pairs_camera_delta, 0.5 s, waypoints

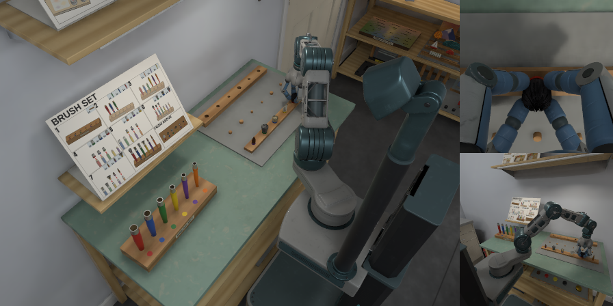R 293 -255 1703, 0 65 76, -99 10 -9, 31, tips 0 -24 156, 25 0 156, 0 25 156, -24 0 156. Base. Camera 1184, 0 -65 -76

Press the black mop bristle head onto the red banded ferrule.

position x=+0 y=-5 z=-6 grip=-15 thumb thumb_x=+0 thumb_y=+14 thumb_z=-7 index index_x=-22 index_y=+0 index_z=-11 middle middle_x=+0 middle_y=-25 middle_z=-12 ring ring_x=+23 ring_y=+0 ring_z=-11 | base forward=+0 left=+0 turn_left=+0.0
